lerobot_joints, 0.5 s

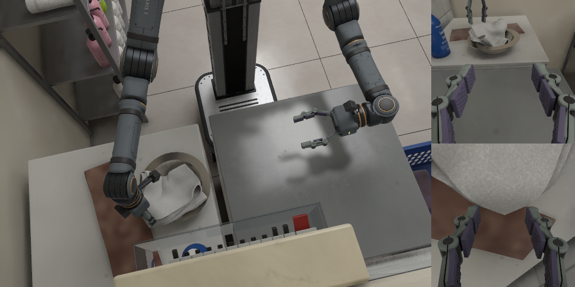R joints 43 23 47 19 -84 38, 624 -428 103, 14 0 -99, 80 59 12, 56. L joints 17 10 73 90 -94 89, 509 68 190, -1 -98 -18, -100 1 -1, 70. Torso joints 855. Camera 867 -202 1196, -35 2 -94, 21 98 -6
{"right_j1.pos": 43.1, "right_j2.pos": 23.1, "right_j3.pos": 46.8, "right_j4.pos": 19.1, "right_j5.pos": -84.2, "right_j6.pos": 38.0, "right_grip.pos": 53, "left_j1.pos": 17.5, "left_j2.pos": 10.5, "left_j3.pos": 72.9, "left_j4.pos": 89.9, "left_j5.pos": -93.7, "left_j6.pos": 89.0, "left_grip.pos": 66, "t1.pos": 855.0}

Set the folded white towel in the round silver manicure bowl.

{"right_j1.pos": 43.7, "right_j2.pos": 22.3, "right_j3.pos": 44.4, "right_j4.pos": 17.5, "right_j5.pos": -82.3, "right_j6.pos": 37.7, "right_grip.pos": 17, "left_j1.pos": 17.5, "left_j2.pos": 10.4, "left_j3.pos": 72.8, "left_j4.pos": 89.9, "left_j5.pos": -93.7, "left_j6.pos": 89.0, "left_grip.pos": 66, "t1.pos": 855.0}
